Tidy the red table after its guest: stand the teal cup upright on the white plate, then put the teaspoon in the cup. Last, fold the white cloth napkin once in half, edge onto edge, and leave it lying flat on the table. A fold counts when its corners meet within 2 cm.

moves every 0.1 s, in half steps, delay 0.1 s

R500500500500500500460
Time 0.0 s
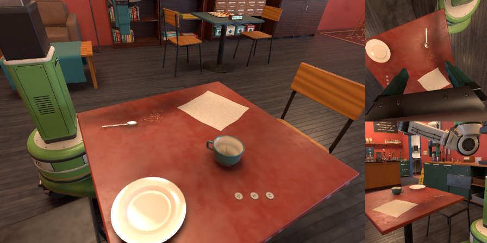C537 R453540413500600500464500593094e510490472

R511506496500502500460
R526518490499506497460
R552534481497512497500
R577550473498518495460
R596562465497524492460
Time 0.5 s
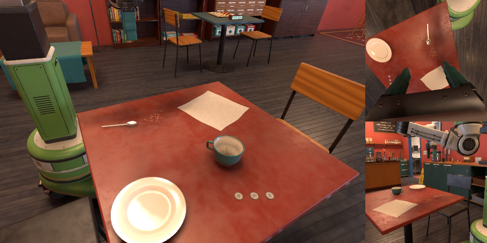C537 R461545410502600499470502595079e512493473

R602566461495530491467e523544523
R606568461493532491500e520540524
R609570460493530491500
R607570459493530491500
R607570459494530489500
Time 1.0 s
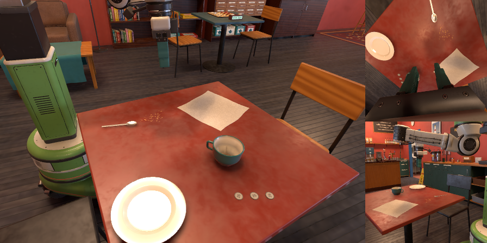C537 R488563400508599494495507600042e518505478

R607568459496528489500e508540506
R608568458495528491500e506540502
R608570458493530491500e504546500
R607570459493530491500e501548492
R605568459494528489500e499548487
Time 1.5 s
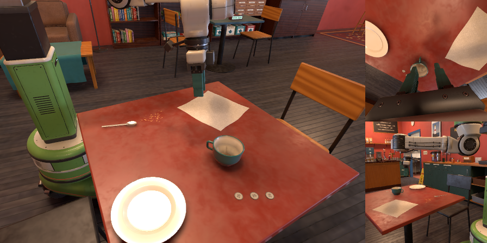C537 R516581390513598487522510597042e520518479

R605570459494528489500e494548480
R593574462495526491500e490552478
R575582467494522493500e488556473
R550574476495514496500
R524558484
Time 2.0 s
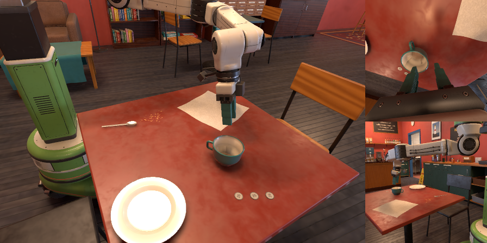C537 R539601381516597480544511589042e518531474

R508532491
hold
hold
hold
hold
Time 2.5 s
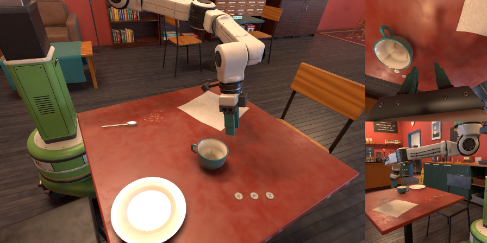C537 R541607380516596479545512589042e517536472

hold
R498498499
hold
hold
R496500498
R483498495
